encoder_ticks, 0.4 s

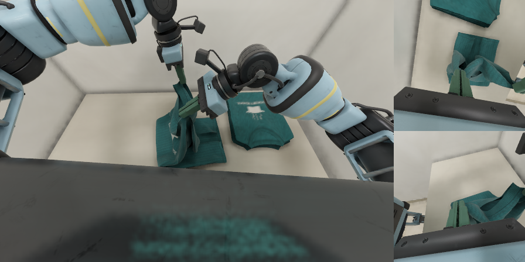R joints 86 27 -63 114 -88 64 -18, 386 58 1081, -10 76 -64, 99 14 0, 2. L joints 118 25 -91 84 102 -85 -22, 535 81 1082, 2 -17 -99, -99 -14 0, 2. Torso joints 469. Base. Camera 141 5 1374, 53 4 -85, 7 -100 0
3027,2352,1327,3348,1049,2779,1842,2,3390,2333,1012,3009,3214,1083,1792,2,469,0,0,2048

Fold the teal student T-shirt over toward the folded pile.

3027,2352,1327,3348,1049,2779,1843,0,3390,2333,1012,3009,3214,1083,1792,0,469,0,0,2048
